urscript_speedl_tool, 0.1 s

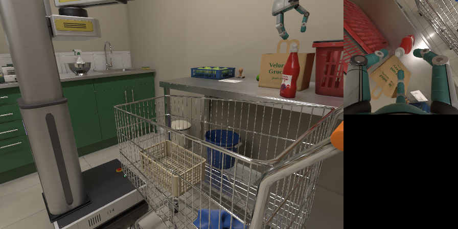R 496 -59 859, 33 94 -10, -78 33 53, 63, tips 0 -40 147, 34 20 147, -34 20 147. Camera 1112, -1 31 95, 100 3 0

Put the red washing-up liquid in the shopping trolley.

speedl(in_tool([-0.027, -0.027, 0.013, 0.00, 0.00, 0.00]), a=5)
rq_move(132)
set_thumb([0.000, -0.027, 0.000])
set_index([0.026, 0.023, 0.000])
set_middle([-0.025, 0.023, 0.000])
